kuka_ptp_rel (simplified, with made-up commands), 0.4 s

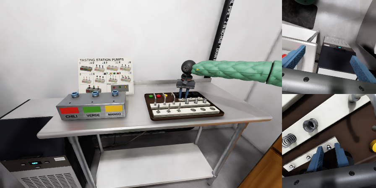R joints 113 55 -114 98 -78 84 -122, 803 -378 967, 0 0 -100, 31 95 0, 28. L joints 18 113 6 121 122 -98 31, 485 515 1201, 0 0 -100, 0 100 0, 110. Torso joints 556. Base. Head -6 27. Camera 150 -8 1344, 88 -9 -46, -10 -99 0

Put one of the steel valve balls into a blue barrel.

R: PTP_REL {A1 -0.48, A2 0.05, A3 -0.11, A4 0.07, A5 -0.35, A6 -0.49, A7 0.04}
L: PTP_REL {A1 0.06, A2 -0.03, A3 -0.04, A4 0.03, A5 -0.01, A6 -0.01, A7 0.01}
